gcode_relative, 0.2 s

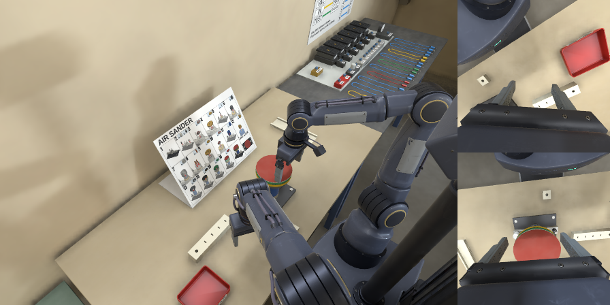R 355 -119 220, 0 0 -100, 2 100 0, 110. L 325 133 149, 0 0 -100, 57 82 0, 75. Base. Camera 89 508 969, 44 -54 -72, -77 -63 -1

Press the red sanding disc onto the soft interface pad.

T1 G91 G1 X-4.7 Y-32.3 Z18.9
